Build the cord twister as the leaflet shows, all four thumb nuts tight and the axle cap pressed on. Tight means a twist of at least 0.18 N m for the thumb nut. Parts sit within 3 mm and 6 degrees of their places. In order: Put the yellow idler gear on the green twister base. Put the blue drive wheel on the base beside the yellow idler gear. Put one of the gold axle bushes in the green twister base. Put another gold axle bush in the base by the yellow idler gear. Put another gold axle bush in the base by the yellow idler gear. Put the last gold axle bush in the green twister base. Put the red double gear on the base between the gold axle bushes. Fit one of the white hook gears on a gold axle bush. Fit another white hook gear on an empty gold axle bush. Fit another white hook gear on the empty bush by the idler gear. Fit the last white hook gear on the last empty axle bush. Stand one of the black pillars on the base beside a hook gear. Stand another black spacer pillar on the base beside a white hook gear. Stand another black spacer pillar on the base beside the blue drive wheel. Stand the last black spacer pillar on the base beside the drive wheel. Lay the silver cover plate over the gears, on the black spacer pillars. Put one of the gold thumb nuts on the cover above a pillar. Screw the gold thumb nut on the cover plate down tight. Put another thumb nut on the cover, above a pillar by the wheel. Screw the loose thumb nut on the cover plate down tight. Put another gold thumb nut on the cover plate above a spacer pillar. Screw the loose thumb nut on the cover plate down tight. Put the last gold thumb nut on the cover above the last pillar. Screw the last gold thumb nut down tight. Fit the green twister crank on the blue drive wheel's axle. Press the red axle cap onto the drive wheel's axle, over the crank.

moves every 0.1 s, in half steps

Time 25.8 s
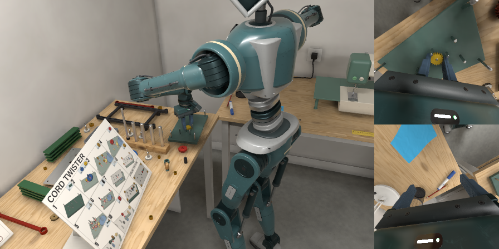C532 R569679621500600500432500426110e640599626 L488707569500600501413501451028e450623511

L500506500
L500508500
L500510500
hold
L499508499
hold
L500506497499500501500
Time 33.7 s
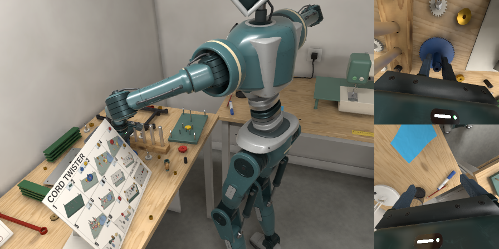C532 R569679622500600500432500426110e640598627 L419707524500600502463502407022e442613464

hold
L500500500500500500495
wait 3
L500500500500500500495
hold
hold
L500494500
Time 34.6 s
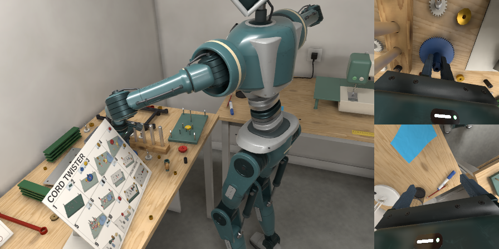C532 R569679622500600500432500426110e640598627 L419707524500600501463501407019e442613464

L501484499
L500472500
L501460501e496478490
L503446503e498472486
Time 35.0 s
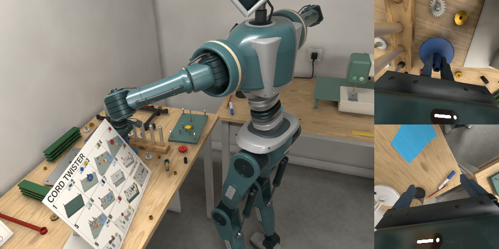C532 R569679621500600500432500426110e640599627 L419701524500600502463502407019e442610462

L503434500e501472480
L503424500
L504418499
L506414500
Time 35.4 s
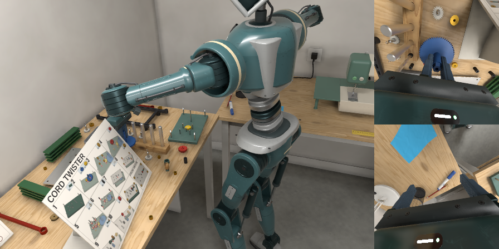C532 R569679622500600500432500426110e640599627 L420685524500600502463501407019e442604457

L506414500
L508414503
L518420511500502500500
L534442528499506501500e494478511
